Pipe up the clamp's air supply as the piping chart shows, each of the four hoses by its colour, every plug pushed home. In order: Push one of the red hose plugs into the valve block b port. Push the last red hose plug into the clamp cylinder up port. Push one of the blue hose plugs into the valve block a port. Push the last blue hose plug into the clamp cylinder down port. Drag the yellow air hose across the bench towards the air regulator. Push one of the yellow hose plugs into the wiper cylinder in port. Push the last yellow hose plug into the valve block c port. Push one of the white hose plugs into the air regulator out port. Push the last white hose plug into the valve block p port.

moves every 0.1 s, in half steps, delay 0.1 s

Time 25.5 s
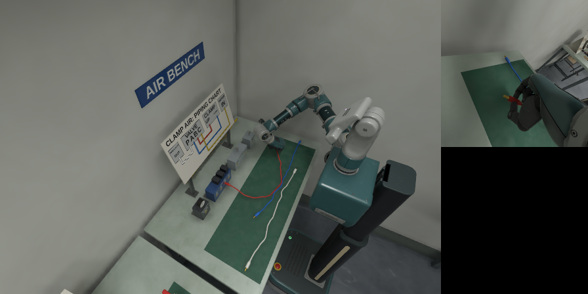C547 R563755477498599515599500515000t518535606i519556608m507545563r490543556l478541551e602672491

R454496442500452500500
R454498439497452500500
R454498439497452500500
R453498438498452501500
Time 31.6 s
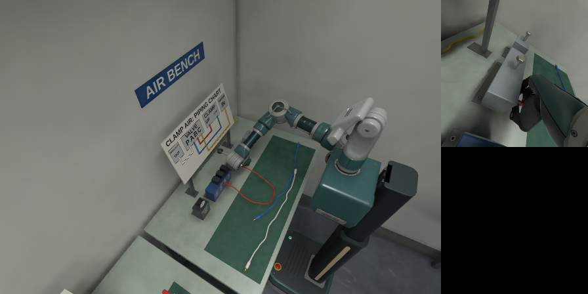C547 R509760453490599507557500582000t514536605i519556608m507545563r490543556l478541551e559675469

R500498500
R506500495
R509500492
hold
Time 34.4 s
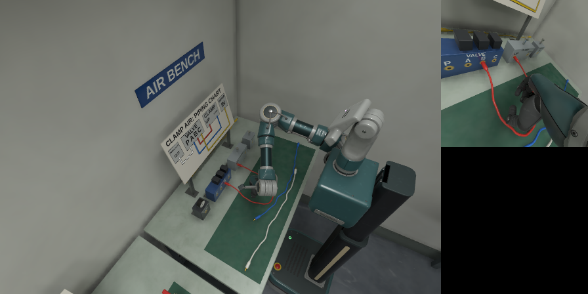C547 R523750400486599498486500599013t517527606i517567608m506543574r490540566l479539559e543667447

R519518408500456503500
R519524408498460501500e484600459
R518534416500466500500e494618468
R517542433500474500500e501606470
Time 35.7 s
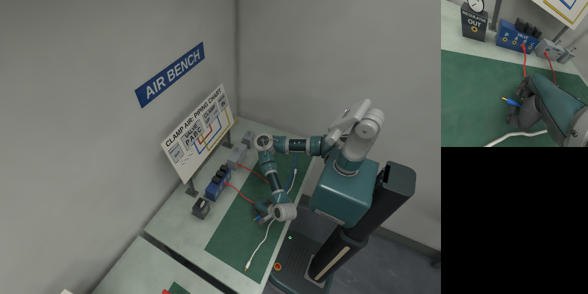C547 R528762375487599492452500587013t517527606i517567608m506543574r490540566l479539559e540699436

R501524504e513528510
R500526503498498501500t500503500i500497500e513528510
R501522502t500505500i501495500e512526508
R501514502i501494499e511522507
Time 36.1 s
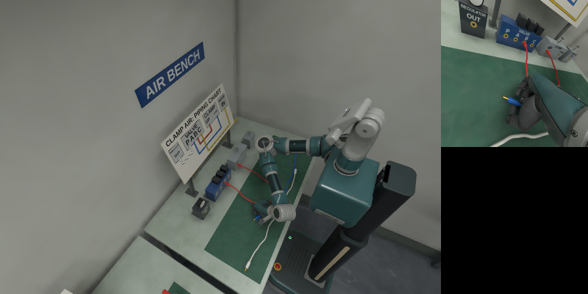C547 R528767377487599492451501587011t517529606i517566608m506543574r490540566l479539559e543704437

Ri501494499e507514502
R502502499i500495500
Rt500501500i500495500
Rt500502500i500495500
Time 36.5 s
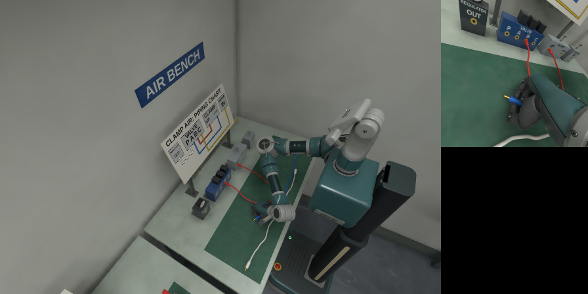C547 R528768377486599492451501587004t517532606i518559608m506543574r490540566l479539559e543706438

Rt501500500i500499500
Rt501507496i501493496m500501499r500501499l500500499
Rt502514492i503487491m501500497r500500497l500500497
Rt502519488i504482487
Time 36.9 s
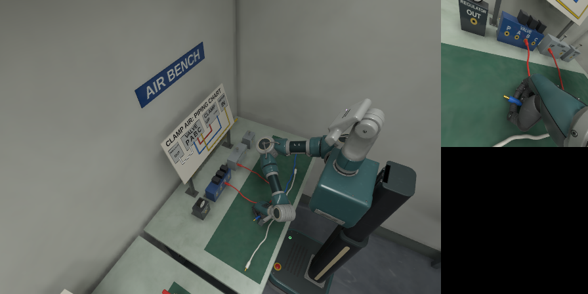C547 R528768377486599492451501587001t518534606i518557608m506543573r490540565l479539559e543706438

Rt502518490i504483488m500500497r500500497l501500497
Rt502518491i504482489m500500497r500500497l501501498
Rm500500497l501501498
Rt502518490i504482488m500500497r500500497l500500498
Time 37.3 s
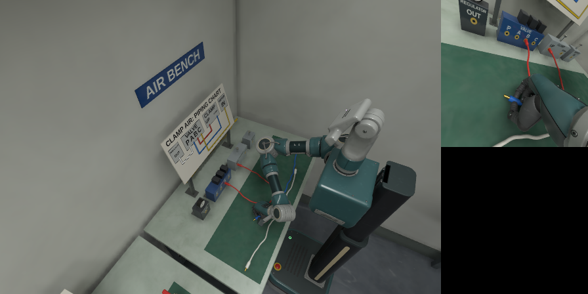C547 R528768377486599492451501587000t518535605i519556607m507543569r491540561l479540555e543706438

R499496498m500500497l500500498
R497482500m500500497r499500497l500500498e505504506
R494466505501504502500e502494509
R480454520502518499500m500501498r500501498l500501498e491462511
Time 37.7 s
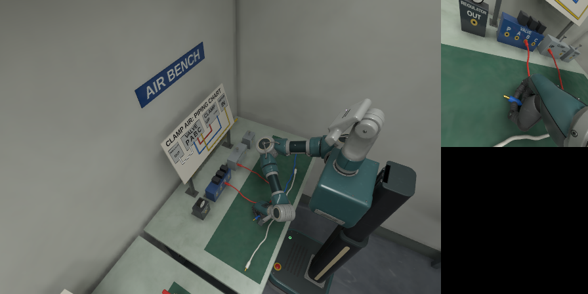C547 R527766377486599492451501587000t518535605i519556608m507543565r490540558l479540553e544706439

R462448532502532499500e483436511
R453456540500544500500e486438512
R454470542500552500500m500501499r499502499l500501499e492454509
R457480542500554497500e494468505
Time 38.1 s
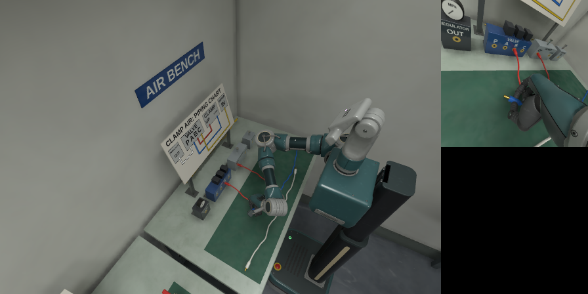C547 R520757384485599495474501597000t517535605i519556608m507544563r491541557l479541551e541695441

R457486542500554497500e495474504
R455492540502554499500e497482503
R457496542500554500500e498486501
R456502545500552500500e501494502
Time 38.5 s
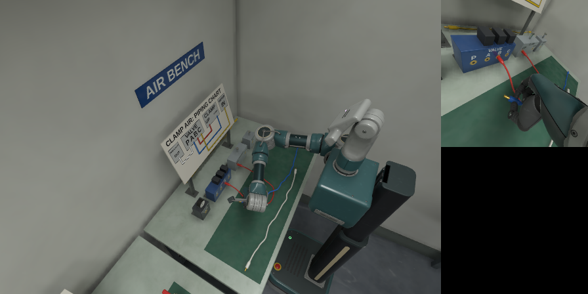C547 R510754394486599502514500599000t517535605i519556608m507545563r490542556l478542551e540690441

R455506546500552500500e500502500
R455516543502548499500
R455522540502540499500
R456520535500528500500e501520489
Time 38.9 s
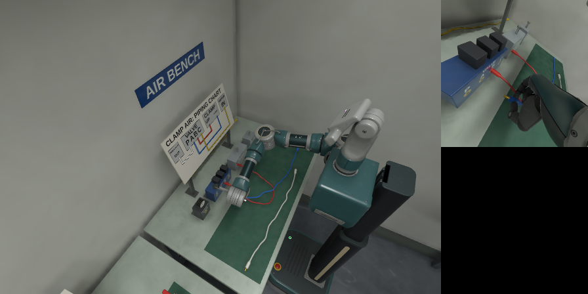C547 R500757404488599506548500588000t517535605i519556608m507545563r490542556l478542551e540692440

R458518528498516501500e500518487
R469512519
R481506511
R491500505
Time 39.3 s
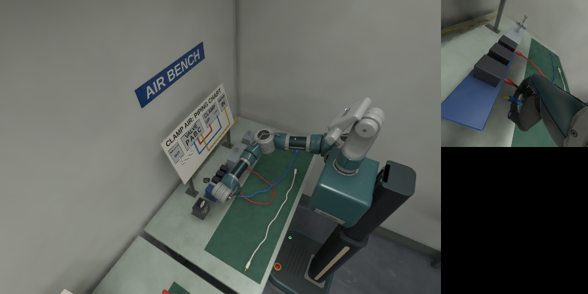C547 R493760409489599507557500582000t517535605i519556608m507545563r490542556l478542551e540694438

hold
hold
hold
hold
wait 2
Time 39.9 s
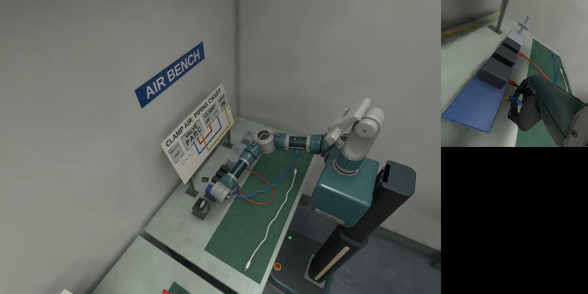C547 R492760410489599507557501582000t517535605i519556608m507545563r490542556l478542551e540694438

hold
R498498501
R494496505
R492498506
R491498505
R493500504
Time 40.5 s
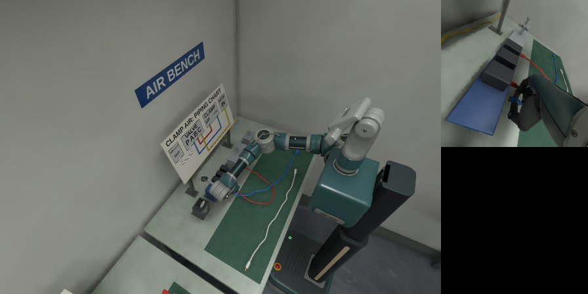C547 R490760411489599507557501582000t517535605i519556608m507545563r490542556l478542551e540693438

R493498504
R493500504
R493498504
hold
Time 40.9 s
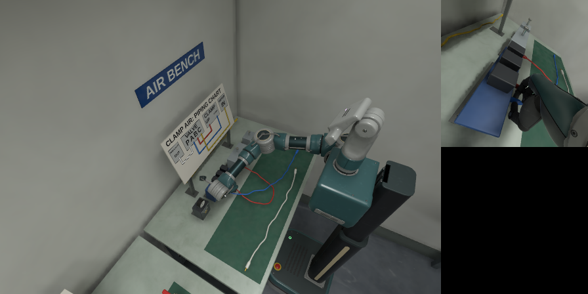C547 R489760412489599507557501582000t516535605i519556608m507545563r490542556l478542551e539693437

hold
hold
R496500501
R494500502
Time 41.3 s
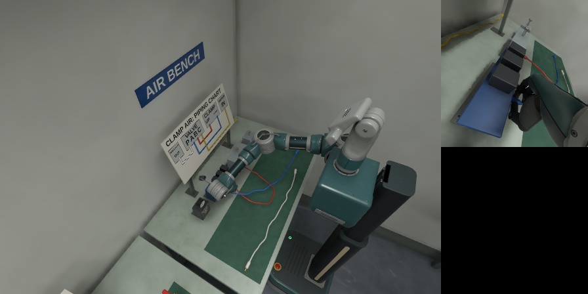C547 R488760412489599507557501582000t516535605i519556608m507545563r490542556l478542551e539693437

hold
hold
R494500502
R490500506
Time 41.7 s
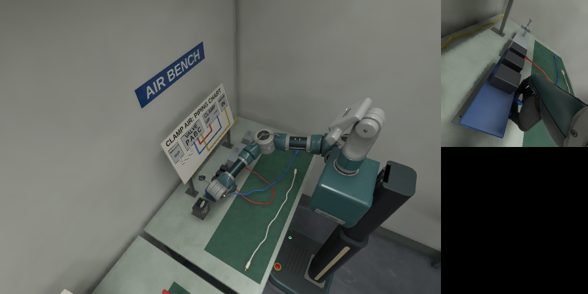C547 R488760412489599507557501582000t516536605i519556608m507545563r490542556l478542551e539693437

R485500507
R482498510t505518490r500501500
R481498511
R482498510
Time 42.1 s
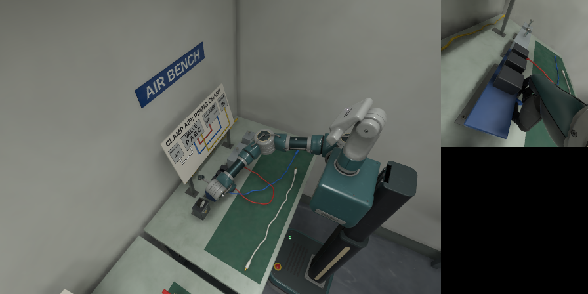C547 R486760413489599507557501582000t515536605i519556608m507545563r490543556l478542551e539693436

R483498511
R483498511
hold
R486498509
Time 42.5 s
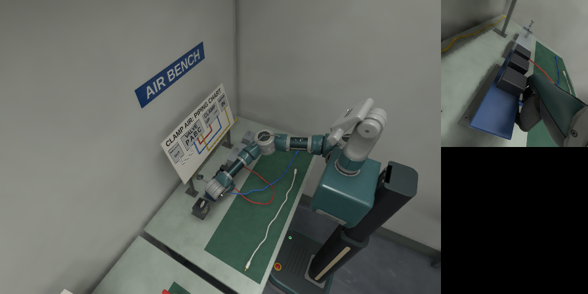C547 R485760413489599507557501582000t514536605i518557608m507545563r490543556l478542551e539693435

R494498505
R501498502
R507500496
R510500494t505518489
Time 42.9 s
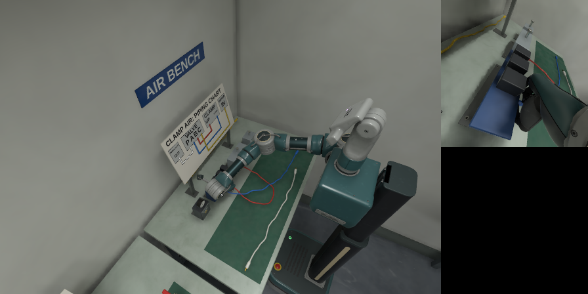C547 R486760413488599507557501582000t515536605i519556608m507545563r490543556l478542551e539693436

R509500495
hold
R507500496
hold
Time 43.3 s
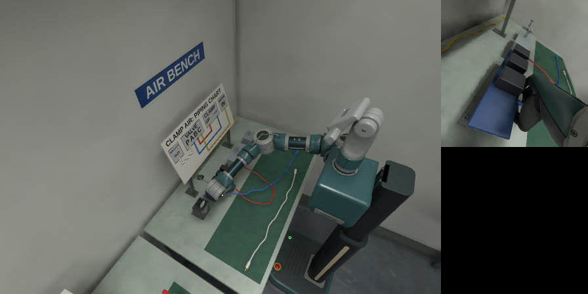C547 R486760413489599507557501582000t516535605i519556608m507545563r490543556l478542551e539693436

Rt503514492i503486491
R506500498t501505498i501495498
R504500499t500499500i500501500
Rt500499500
Rt500498500i500502500
Rt500498500
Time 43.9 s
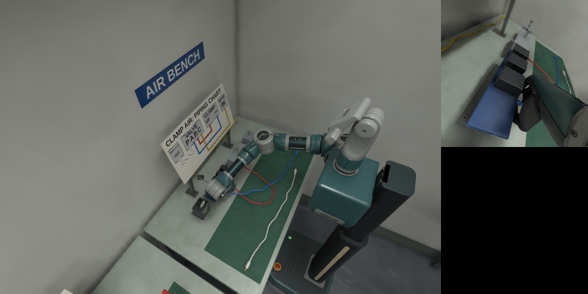C547 R486760413489599507557501582003t516533606i519558608m507545563r490543556l478542551e539692436

R504498499t500497500i500503499
R513486500i499503500
R528472505t500498499i499504500
R558462522t500495500i498509500m500499505r500498503l500499503
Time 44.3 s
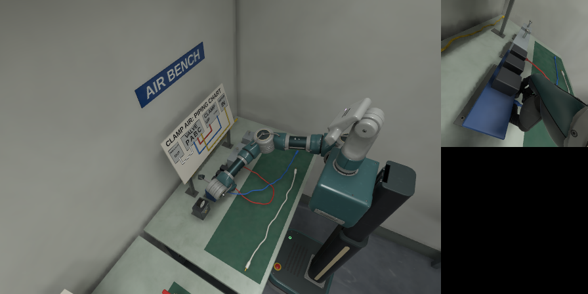C547 R489757413489599507557501582007t516530606i518561608m507545563r490543556l478542550e540691439

R585460541500504500500t501497501i499506500m500499506r500498506e536466582
R600468554500516500500m500500506r500499504l501498506e540440584
R606478560502528499500m500500506r500500502l500499503e539416574
R606486560500538497500t501500500m500500505r500500502
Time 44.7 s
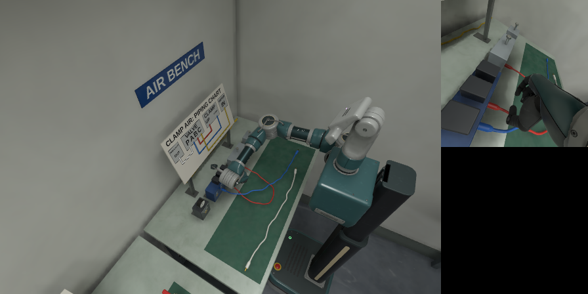C547 R508751424488599509565501576013t516527606i517567608m507544570r490541561l479540556e548680456

R601490561500544497500m500499504l500500502
R596494561500546497500r500500502
R594500559500548497500r500500502
R592500556502550499500r500500502l500500502
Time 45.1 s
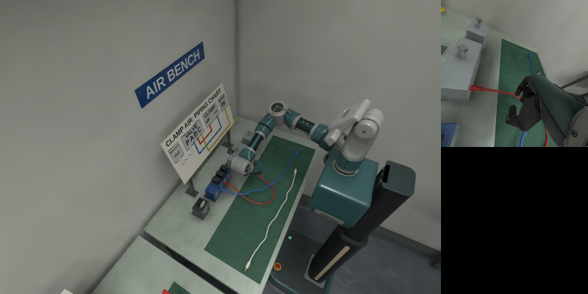C547 R529749437493599512585500552013t517527606i517567608m507543574r490541563l478539558e562678472

R590500554502552499500r500500502
R589502553502552499500l501500501
R589504553502550499500r500499501
R588504551502550499500
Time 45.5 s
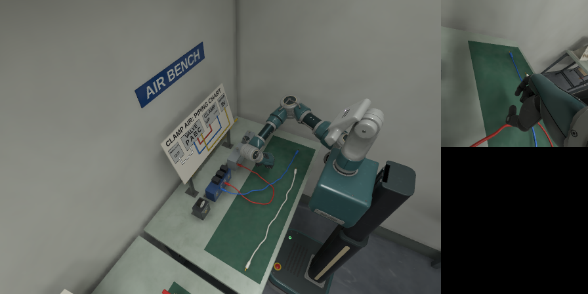C547 R548750449497599514598500517013t517527606i517567608m507543574r490541565l479539559e581679484

R587502550500550500500
R589504550500550500500
R591508552502548499500
R593510555502548499500
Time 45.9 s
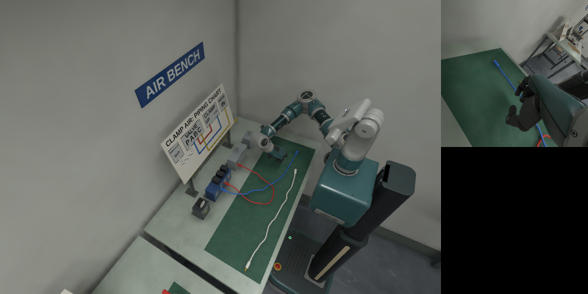C547 R567751460502599515598500481013t517527606i517567608m507543574r490540566l479539559e606680491

R595512556502546499500
R597516556502544499500
R596520555502540499500
R588528551500534500500
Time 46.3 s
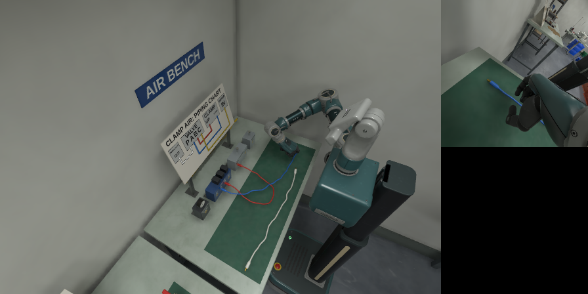C547 R587755473508599514587500451013t517527606i517567608m507543574r490540566l479539559e632680491

R573534543500526500500
R549534527502514499500
R523528512
R507514502
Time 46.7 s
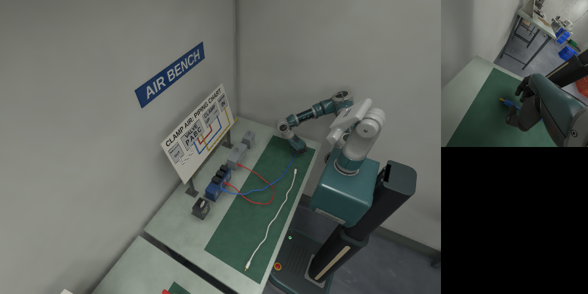C547 R598762479509599513581500441013t517527606i517567608m507543574r490540566l479539559e643681488

R502504499
hold
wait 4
R499498496
hold
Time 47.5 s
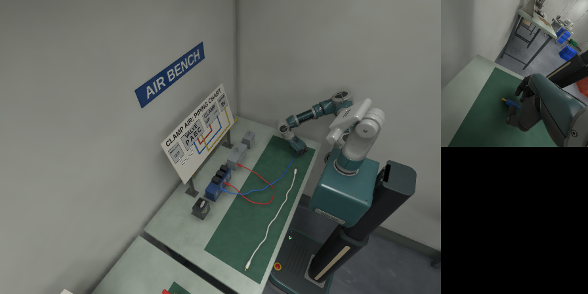C547 R598762480509599513581500441013t517527606i517567608m507543574r490540566l479539559e643681488

hold
hold
R500508497
R502516496
R500524494500502500500
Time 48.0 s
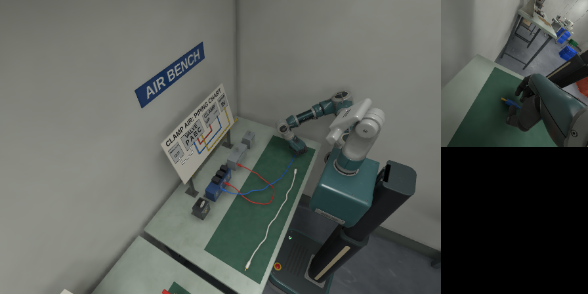C547 R598763479509599513581500441013t517527606i517567608m507543574r490540566l479539559e642682488

R500524494t500503500i500497500
R500520494t500505500i500495500
R500514497
Ri500495500
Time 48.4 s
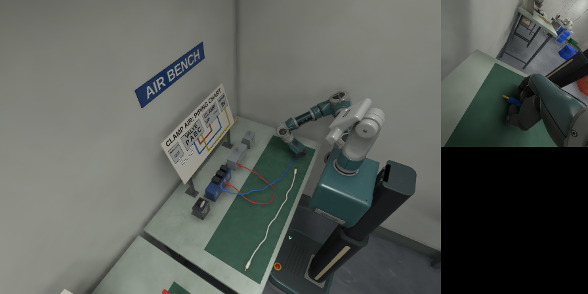C547 R598768479510599513580500440008t517531606i518563608m507543574r490540566l479539559e641683489

Ri500495500
Rt500501500i500495500
Rt500502500i500495500
Ri500499500
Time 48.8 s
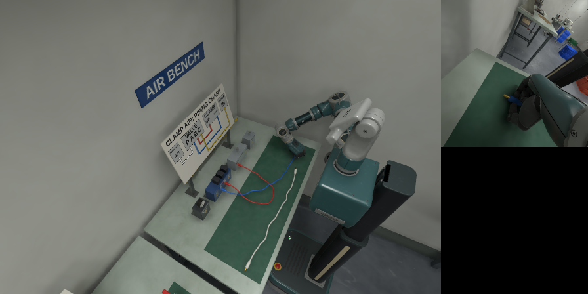C547 R598768479510599513580500440003t517532606i518558608m507543574r490540566l479539559e641683489

Rt501506497i501494496m500500499r500500499l500500499
Rt502514493i503487492m500500497r500500497l500500497
Rt503519489i504482488
Rm500500497r500500497l501500497
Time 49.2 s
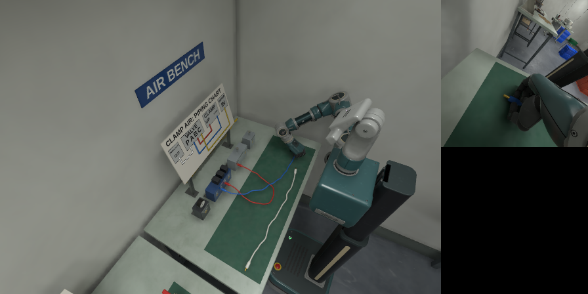C547 R598769479510599513580500440000t518535605i519556607m507543572r490540564l479540557e641683489

Rt503519489i504482489m500500497r500500497
Rm500500497l500501498
Rm500500497r500500497l500500498
R500496497i504482488m500500497l500500498
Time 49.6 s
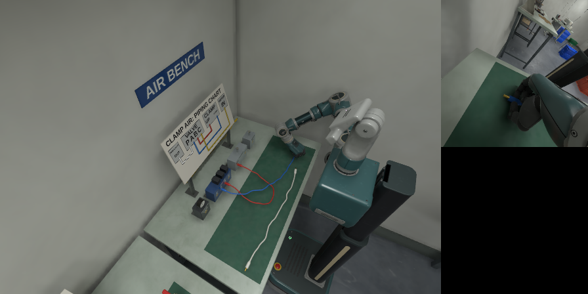C547 R598768479510599513580500440000t518535605i519556607m507543568r490540561l479540554e641683489

R495484497m500500497r500501497l500501498
R486468496501498502500
R464454494500488500500m500501498l500501498
R440450491500476500500m500501498r500501499
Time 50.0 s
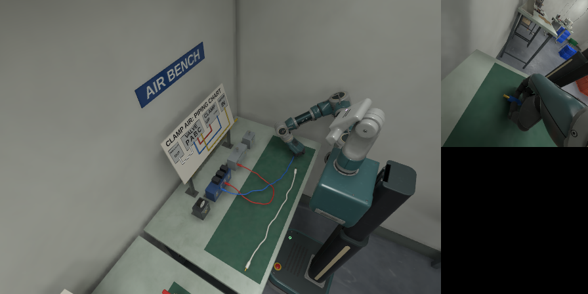C547 R596764479509599513581501441000t518535605i519556607m507543565r490541558l479541552e639682489

R427460485500462500500
R427472485500452500500
R434482487499448498500m500501499r499501499l500501500e424496509
R439486486500448500500e429494505
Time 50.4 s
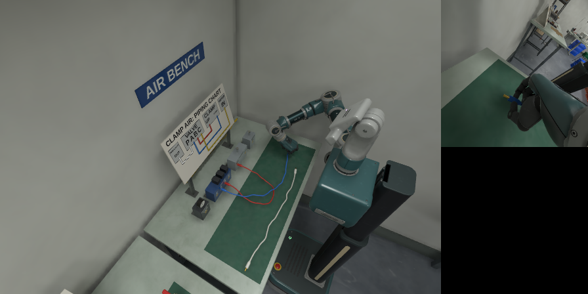C547 R581757476505599514595500467000t518535605i519556607m507544563r490542557l478541551e624682492

R442490487500448500500e432490503
R442492487500446500500e430478501
R443492488500446500500e432472497
R443494485500448500500
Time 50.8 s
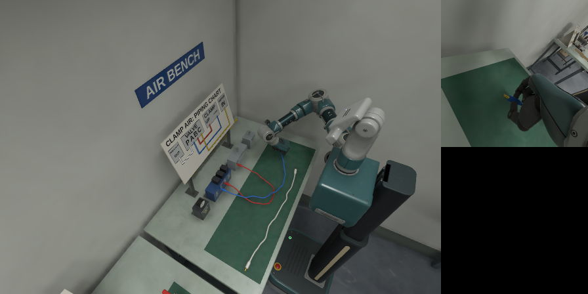C547 R568755474500599515600500506000t518535605i519556607m507545563r490542556l478542551e609678492

R445496484498448501500e443476491
R446498483498446501500e447478490
R445496484500446500500
R442500481500448500500
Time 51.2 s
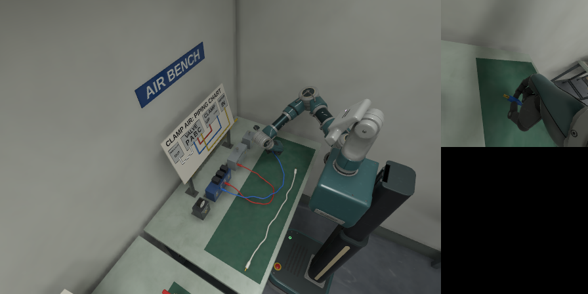C547 R556754471494599513590500543000t518535605i519556607m507545563r490542556l478542551e597674490

R436504480500448500500
R432510482500450500500
R432514487500454500500
R434518496498462501500
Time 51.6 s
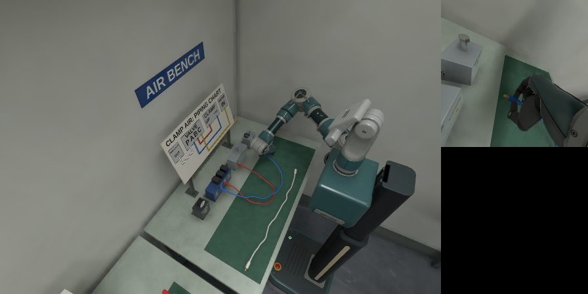C547 R542756468491599509568500573000t518535605i519556607m507545563r490542556l478542551e587674486

R441518508498476501500
R450516516
R465510514
R480504507
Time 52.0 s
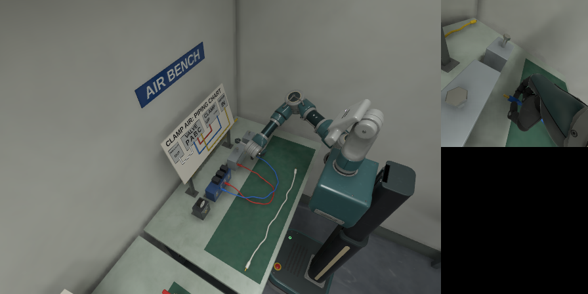C547 R530760470489599507557500582000t518535605i519556607m507545563r490542556l478542551e581675484

R491500502
hold
hold
hold
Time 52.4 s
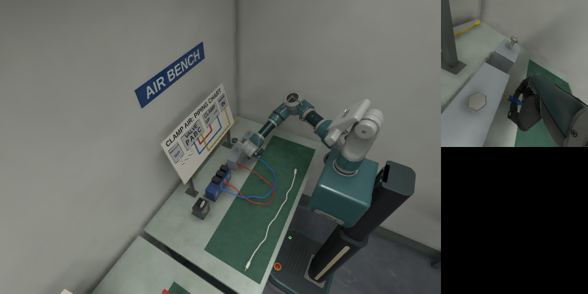C547 R528760471489599507557501582000t518535605i519556607m507545563r490542556l478542551e581675484

hold
R497498500
R493498501
R490498501
R490498501
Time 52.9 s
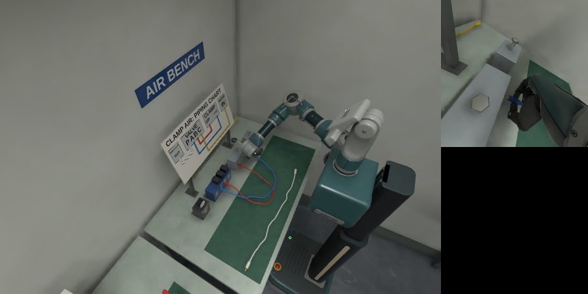C547 R527760472489599507557501582000t518535605i519556607m507545563r490542556l478542551e580676484

R491498502
R491498502
R493498504
R494498502
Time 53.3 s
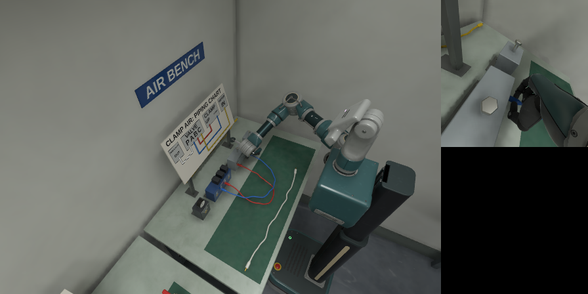C547 R525760473489599507557501582000t518535605i519556607m507545563r490542556l478542551e579676483

R496498501
hold
hold
R493498504
R488498508
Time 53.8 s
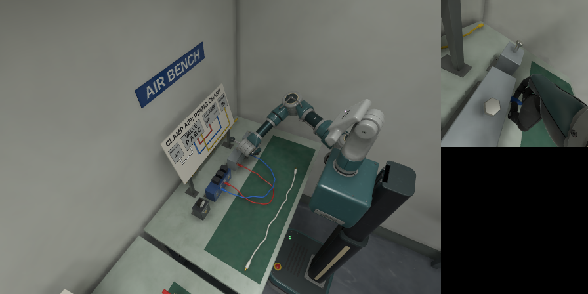C547 R525760473489599507557501582000t517536605i519556607m507545563r490542556l478542551e579676483

R484498509
R482498510
R481498511
R481496511
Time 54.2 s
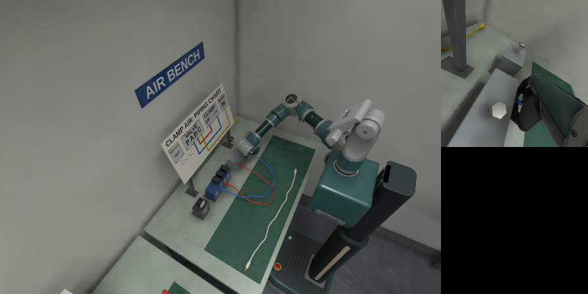C547 R523760474489599507557500582000t516536605i519556608m507545563r490542556l478542551e578676482

R484496509
R484496509
hold
R487496506
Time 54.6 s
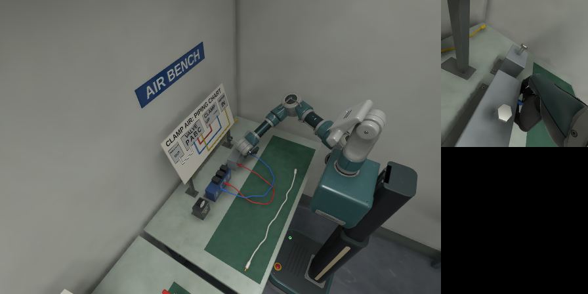C547 R522760475489599507557500582000t514536605i519556608m507545563r490542556l478542551e577676482

R494496502
R502496499e500490500
R506498495e504492502
R509498492
